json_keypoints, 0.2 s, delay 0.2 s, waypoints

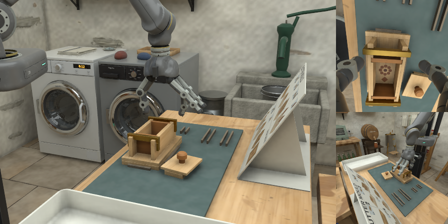R 551 67 139, 5 0 -100, 95 -30 4, 99, tips 0 -62 176, 30 122 159, 0 60 178, -30 124 157. Base. Camera 570 -1037 502, 0 95 -32, 100 0 -1
{"arm": {"points": [546.0, 67.5, 258.7, 494.8, 84.9, 136.2, 608.0, 49.5, 141.4], "thumb": [0.0, -62.2, 175.9], "index": [30.3, 122.5, 159.1], "middle": [0.0, 59.9, 178.2], "ring": [-30.3, 124.4, 156.9]}, "base": [0.0, 0.0, 0.000]}

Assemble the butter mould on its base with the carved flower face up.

{"arm": {"points": [566.0, -12.6, 258.7, 524.4, -9.9, 136.6, 618.7, -15.6, 141.0], "thumb": [0.0, -53.2, 175.9], "index": [30.3, 123.9, 157.1], "middle": [0.0, 41.8, 178.2], "ring": [-30.3, 124.1, 157.0]}, "base": [0.4, 0.0, 0.000]}
